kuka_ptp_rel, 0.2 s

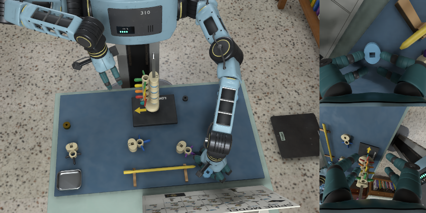R joints 139 40 -109 109 -45 86 45, 375 -95 253, -4 17 -99, -95 -31 -1, 57, tips 19 -37 131, 19 37 131, -19 37 131, -19 -37 131. L joints 97 17 -126 41 -59 75 -121, 632 231 2, 0 0 -100, -74 -68 0, 27, tips 18 21 110, 19 -22 110, -19 -17 108, -19 17 107. Torso joints 614. Base. Camera 1106 1 1219, -53 5 -85, 8 100 1

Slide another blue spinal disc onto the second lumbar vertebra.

R: PTP_REL {A1 -1.36, A2 8.00, A3 -1.34, A4 5.19, A5 -6.27, A6 3.58, A7 -15.05}
R: GRIP(57.7)
L: PTP_REL {A1 1.24, A2 0.38, A3 0.06, A4 0.99, A5 0.04, A6 0.70, A7 0.44}
L: GRIP(11.9)
